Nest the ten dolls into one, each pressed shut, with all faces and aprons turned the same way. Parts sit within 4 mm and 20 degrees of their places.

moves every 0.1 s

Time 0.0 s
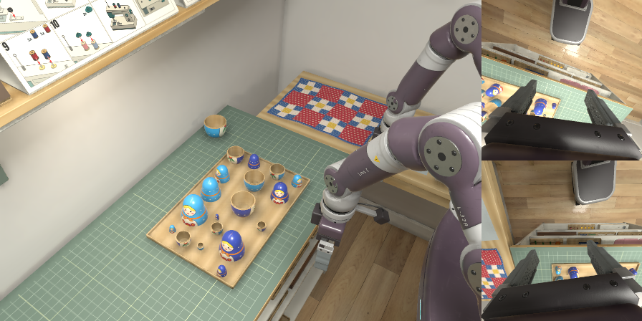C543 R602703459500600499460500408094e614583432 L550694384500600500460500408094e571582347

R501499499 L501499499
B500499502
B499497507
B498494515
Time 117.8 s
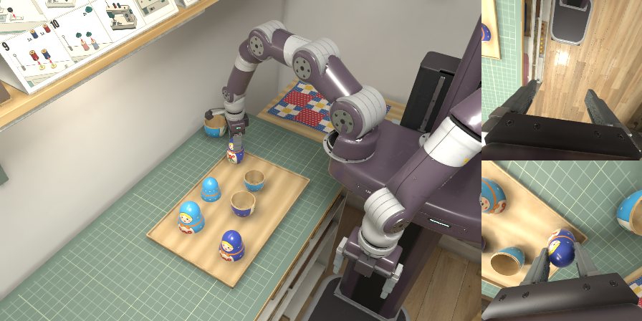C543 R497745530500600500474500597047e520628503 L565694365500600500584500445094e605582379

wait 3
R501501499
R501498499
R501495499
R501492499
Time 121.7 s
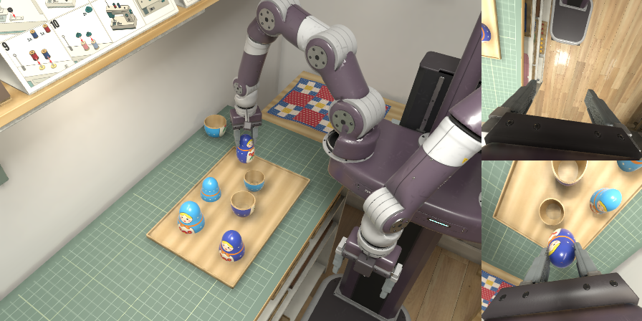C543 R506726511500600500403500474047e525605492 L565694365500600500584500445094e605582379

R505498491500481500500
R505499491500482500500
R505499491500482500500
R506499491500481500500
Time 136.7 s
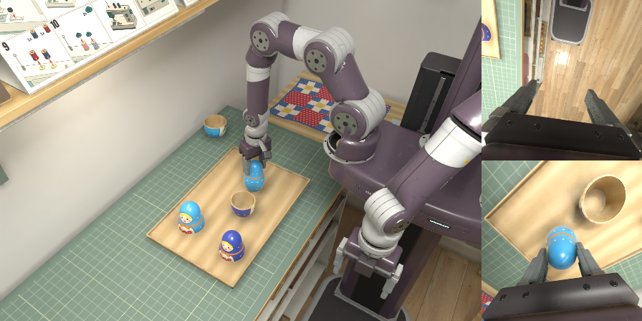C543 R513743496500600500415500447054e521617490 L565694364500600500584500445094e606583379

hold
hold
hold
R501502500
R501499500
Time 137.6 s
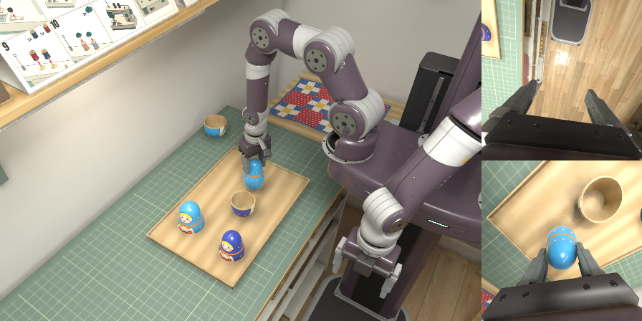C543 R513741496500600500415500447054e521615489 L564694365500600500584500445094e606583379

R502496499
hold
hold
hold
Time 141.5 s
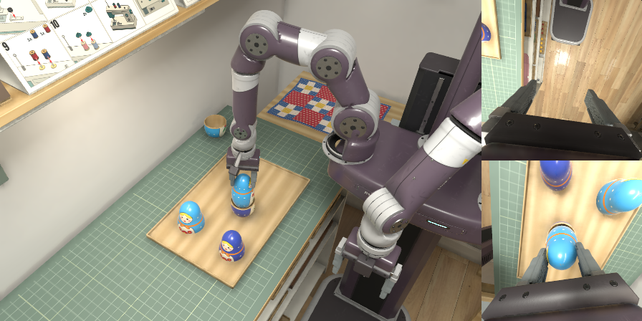C543 R503732469500600500401500512054e514605466 L564694365500600500584500445094e606583379

R502511500
R501511500
R501513500500500500500
R501510500
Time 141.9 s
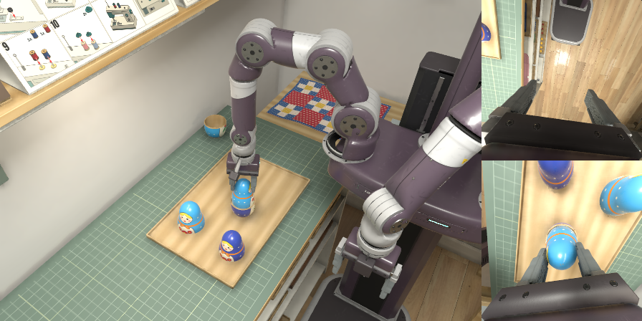C543 R503738469500600500401500512054e512611467 L564694365500600500584500445094e606582379

R501509500e501511500
R501508499 Le499500500
R502506499e502509499
R501503500 Le496497499
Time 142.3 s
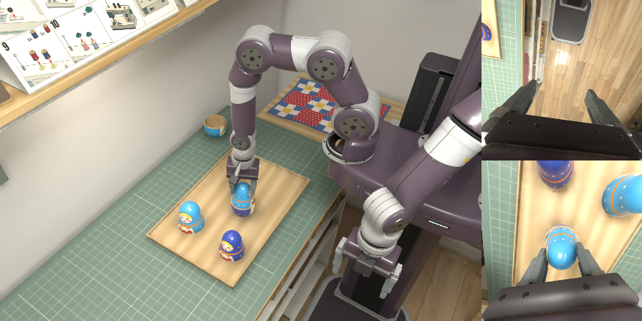C543 R503742469500600500401500512054e512614466 L564694365500600500584500445094e606583379

R503503500
hold
hold
R501499500
hold
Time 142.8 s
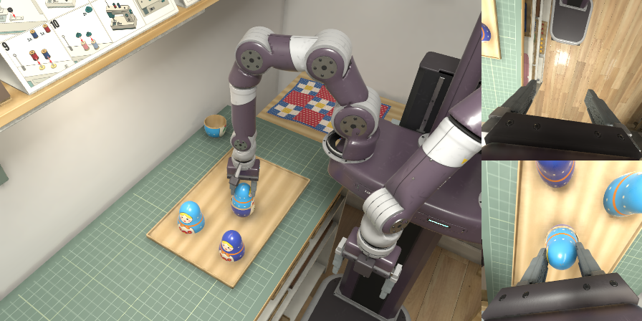C543 R504742469500600500401500512054e512616467 L564694365500600500584500445094e605582379

hold
hold
R501499500500500500514
hold
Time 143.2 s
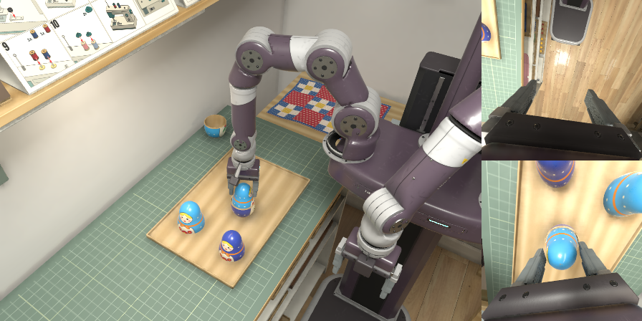C543 R503742469500600500401500512068e512616467 L564694365500600500584500445094e605582379

hold
hold
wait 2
R501493500
R502486500
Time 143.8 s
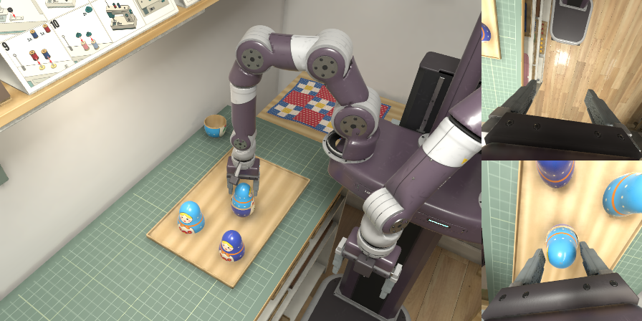C543 R503740469500600500401500512068e512615467 L564694365500600500584500445094e605582379

R502475499500501500500
R501469497500503500506e518474491
R498475487500509500500 Le500500500
R496488476500515500500e504491479
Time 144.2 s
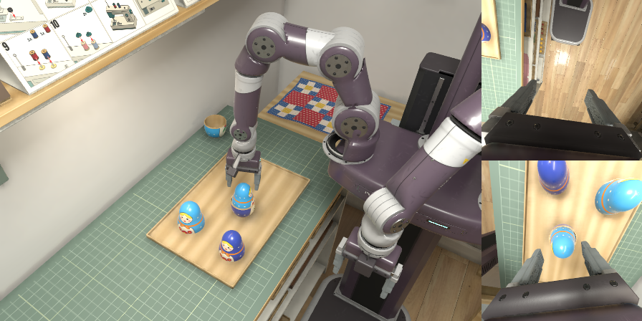C543 R503730466500600500402500521074e517605463 L565694365500600500584500445094e606583379

R493495468500517500500
R493499463500518500500
R492498460500518500500
R492499459499518500500
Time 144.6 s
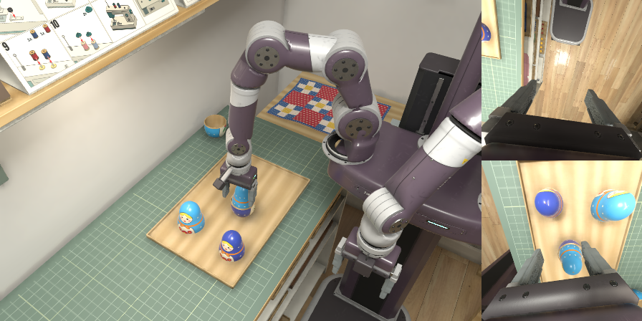C543 R499730450500600501411500545074e516605451 L564694364500600500584500445094e606583379

R492501459499518500500
R491503459499518500500
R491509462499517500500
R492516466499516501500
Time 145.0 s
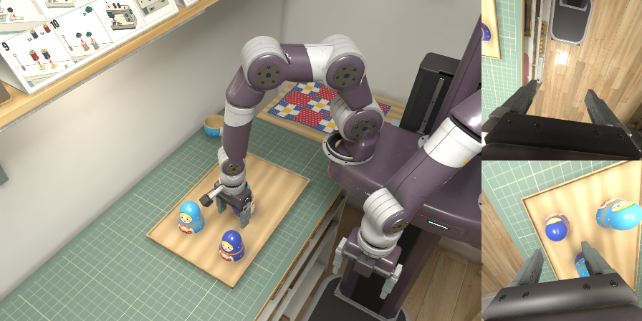C543 R496732436500600500423500564074e514607438 L564694364500600500584500445094e606583379

R495522478500510501500
R498523491
R501518498499501500500
R502511500
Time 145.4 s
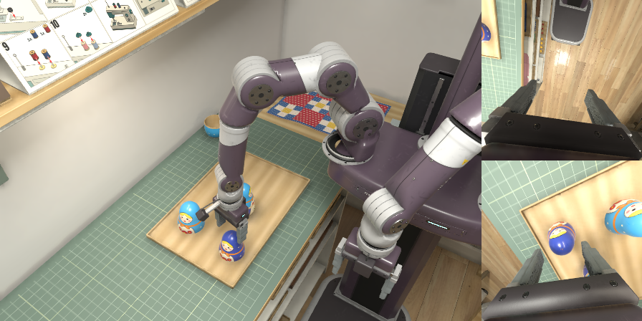C543 R494741430501600500429500571074e510615433 L564694364500600500584500445094e606583379

R501505500
hold
hold
hold
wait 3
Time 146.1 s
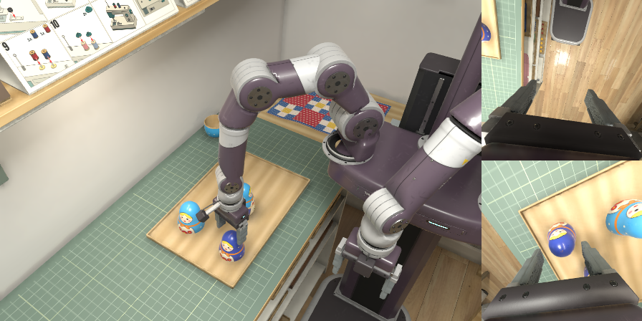C543 R494742430500600500429500571074e509617433 L564694364500600500584500445094e606583379

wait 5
R502499501
hold
R502498501
hold
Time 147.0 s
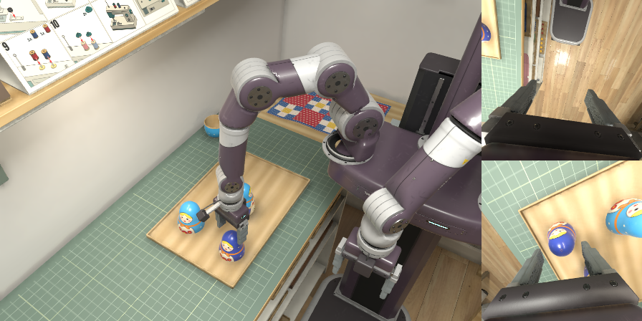C543 R495742431500600500429500571074e509617434 L564694364500600500584500445094e606583379

hold
hold
R501503500
R501508500
R501511500
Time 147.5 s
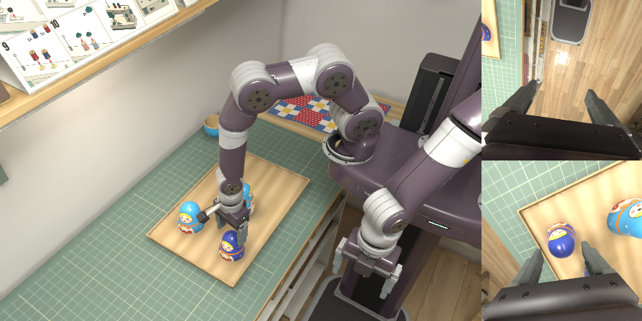C543 R495744431501600500429500571074e508618433 L564694364500600500584500445094e606583379

R501513499
R502513499500500501500
R502513500
R502512500
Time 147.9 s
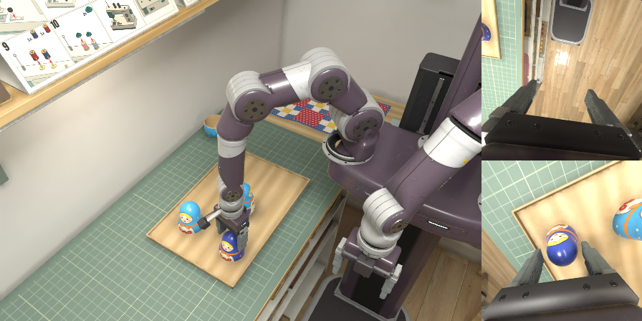C543 R495750430500600500429500571074e507624433 L564694364500600500584500445094e606583379

R502510500
R501507500e502508501
R501504501 Le499500500
hold
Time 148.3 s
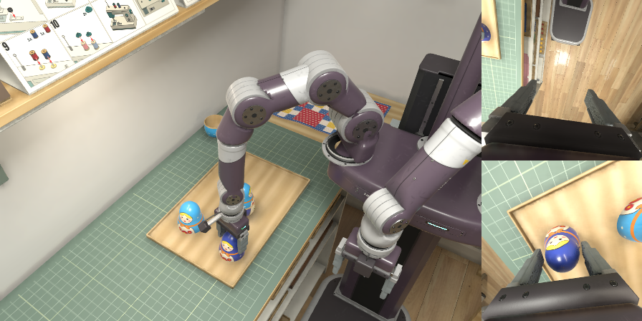C543 R495753430500600500429500571074e506627433 L564694364500600500584500445094e607583379

hold
R502500500
R502499500500500500460
R502499500500500500460
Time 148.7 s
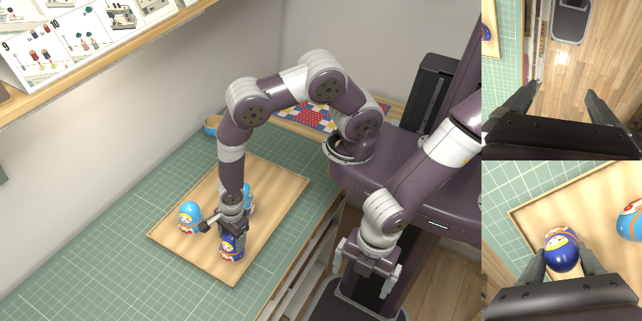C543 R495753430500600500429500571061e506627433 L564694364500600500584500445094e606583379

R502499500500500500460
R501499500500500500490
R501499500500500500490
R501499500500500500490
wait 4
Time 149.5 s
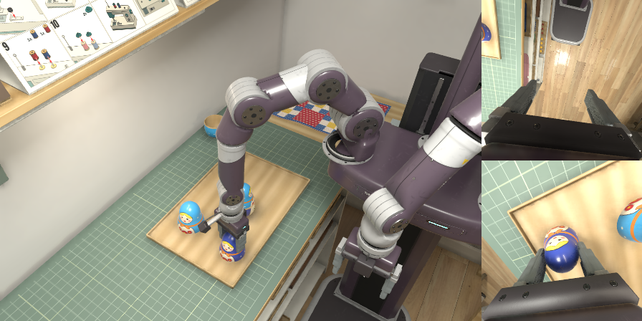C543 R495753430500600500429500571061e506627432 L564694364500600500584500445094e606583379

R502492501e506495502
R502484501
R501472500
R501462499
